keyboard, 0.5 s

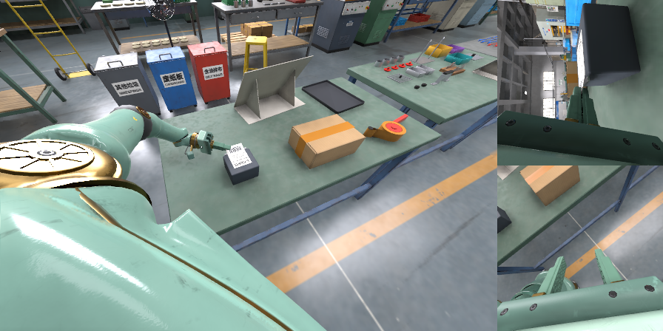R 431 275 42, 4 82 57, 100 0 -6, 50. L -89 515 498, 97 15 -17, -10 97 23, 0. Base. Head 38 52. Camera 1359, 0 79 62, 100 0 0

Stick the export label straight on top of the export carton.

L> a1 r21 w1 i4 j2 x1
